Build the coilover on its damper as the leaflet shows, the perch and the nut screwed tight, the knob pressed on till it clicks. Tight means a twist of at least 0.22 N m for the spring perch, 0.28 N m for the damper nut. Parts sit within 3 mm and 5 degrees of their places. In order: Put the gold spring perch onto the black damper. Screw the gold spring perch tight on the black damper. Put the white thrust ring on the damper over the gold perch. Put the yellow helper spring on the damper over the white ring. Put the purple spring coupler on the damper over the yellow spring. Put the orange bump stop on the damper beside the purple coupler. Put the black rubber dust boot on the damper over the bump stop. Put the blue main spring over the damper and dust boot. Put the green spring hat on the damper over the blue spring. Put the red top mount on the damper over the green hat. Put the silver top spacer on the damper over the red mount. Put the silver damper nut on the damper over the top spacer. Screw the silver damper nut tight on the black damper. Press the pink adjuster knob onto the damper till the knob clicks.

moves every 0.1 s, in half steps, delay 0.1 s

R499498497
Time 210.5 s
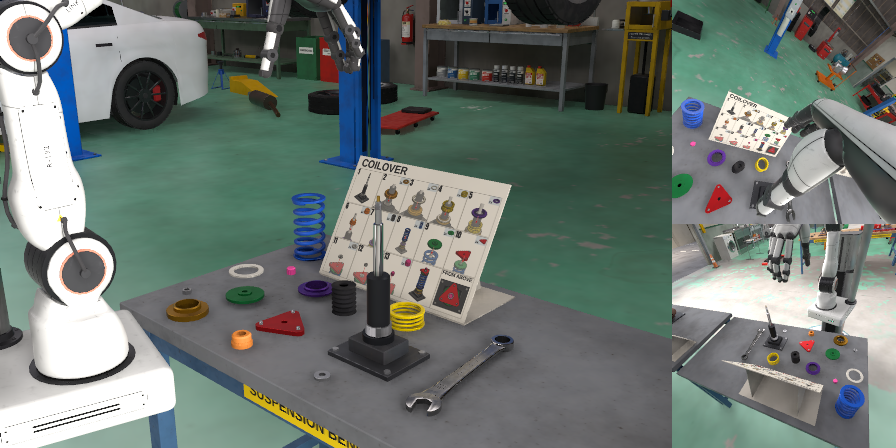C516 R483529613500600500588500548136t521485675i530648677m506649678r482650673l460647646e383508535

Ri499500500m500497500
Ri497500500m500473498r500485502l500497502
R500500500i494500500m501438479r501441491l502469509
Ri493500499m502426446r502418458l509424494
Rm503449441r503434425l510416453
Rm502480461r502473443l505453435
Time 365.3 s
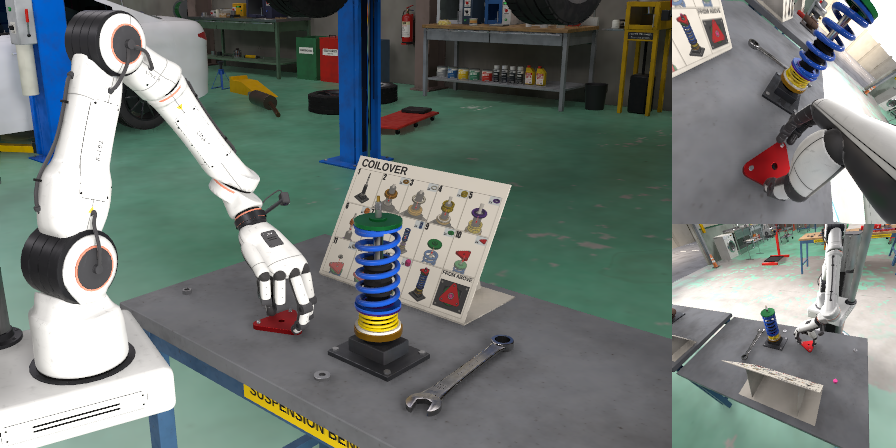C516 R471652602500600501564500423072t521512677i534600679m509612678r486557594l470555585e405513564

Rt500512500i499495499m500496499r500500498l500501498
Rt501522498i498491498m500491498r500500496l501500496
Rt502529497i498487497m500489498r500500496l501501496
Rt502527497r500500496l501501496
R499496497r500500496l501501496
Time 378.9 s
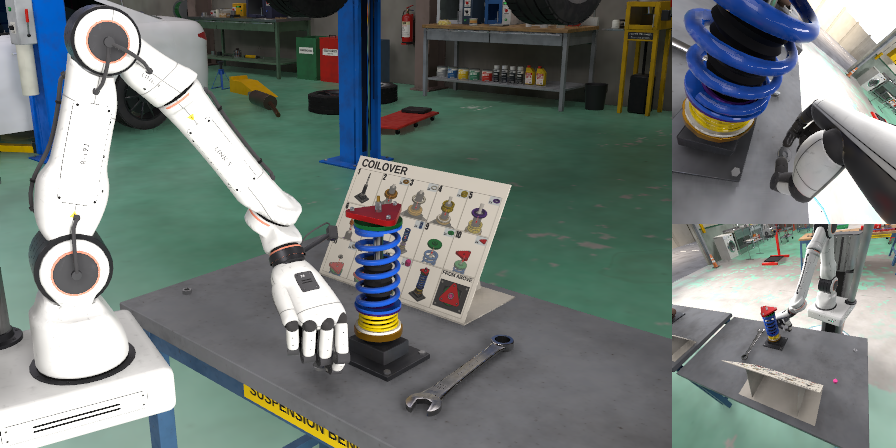C516 R489653552500600500550500413011t524543655i525587656m509563592r486559582l469559574e408511549

R496390500500464500500
R498386499499456502500
R502378496499452502500
R500376496500452500500
R500382496502454501500
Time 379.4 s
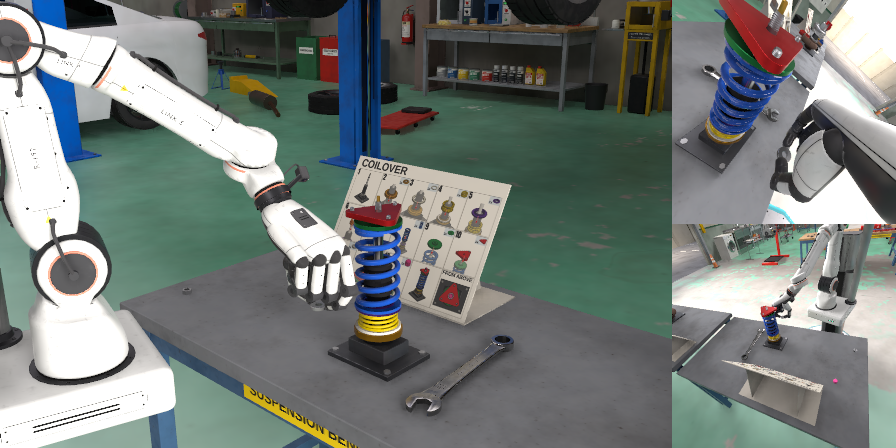C516 R489622551500600500578500437011t524543655i525587656m509563592r486561582l469559574e378509535

R501382498500456500500
R501388498499456502500
R501388498499456502500
R506392501502456501500
R512392507502456501500
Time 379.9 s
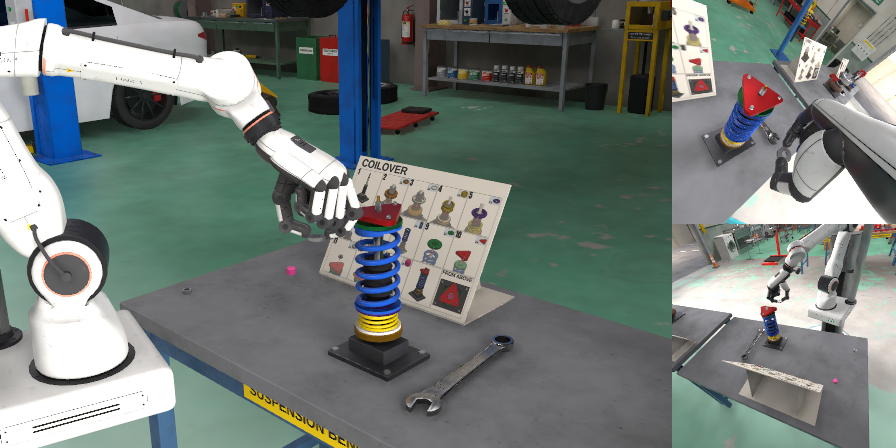C516 R489591551500600500597500475011t524543655i525587656m509563592r486561582l469559574e356515531

R534410522500454500500
R562442546502452501500
R585476561501450503500
R592500566502452501500
R583512562503458499500
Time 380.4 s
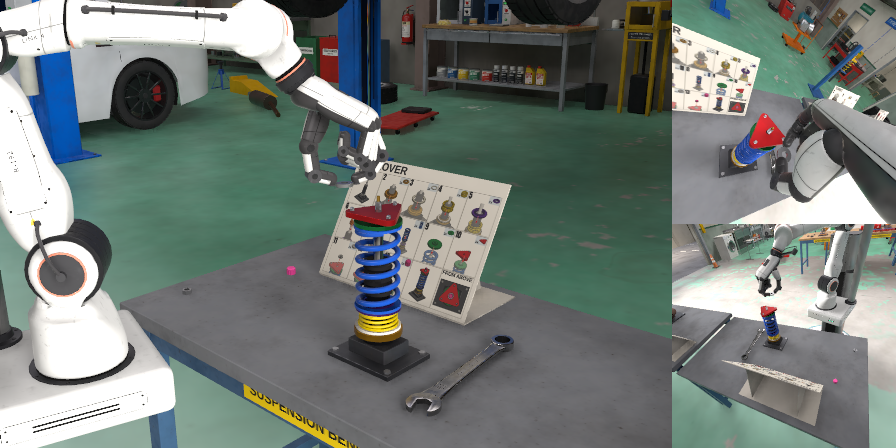C516 R503573561499600499598501520011t524543655i525587656m509563592r486561582l469559574e367511537

R565514548503468499500
R540510528504482497500
R516508513504492497500
hold
hold
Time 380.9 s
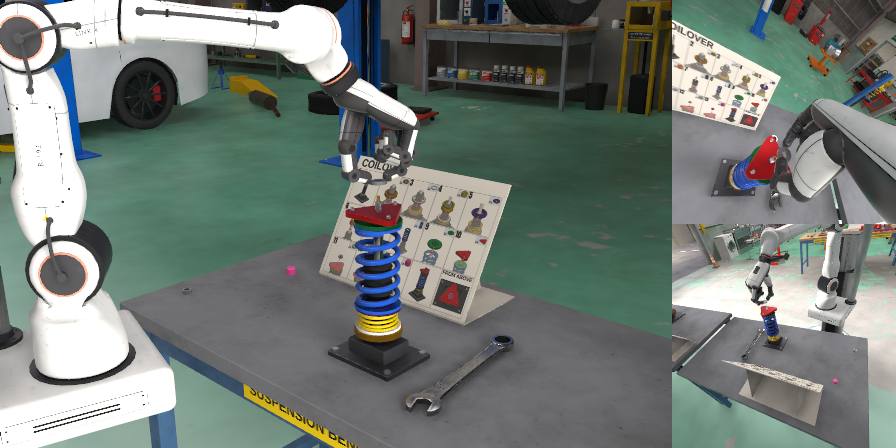C516 R515576570499600499591501540011t524543655i525587656m509563592r486561582l469559574e385508539

R500500500503502499500
R500500500
R498502499
R500510500
R500516500
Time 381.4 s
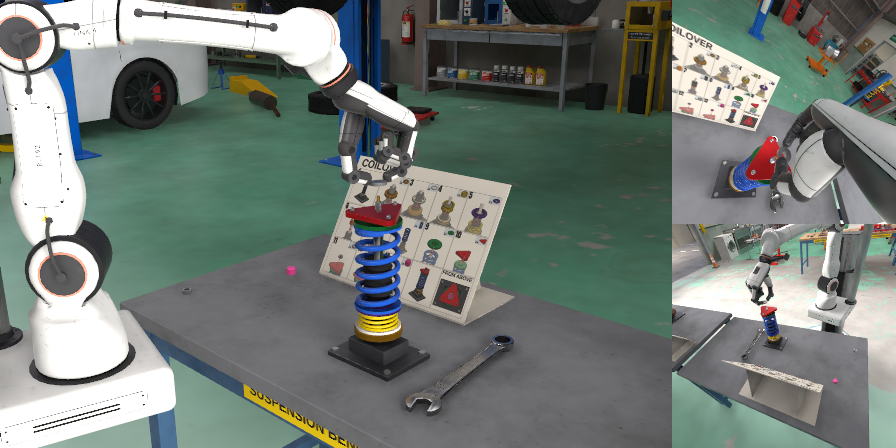C516 R515576570500600500592500540011t524543655i525587656m509563592r486561582l469559574e384508539

R500518500
R500516500
R499516502
R497514501
R498514499
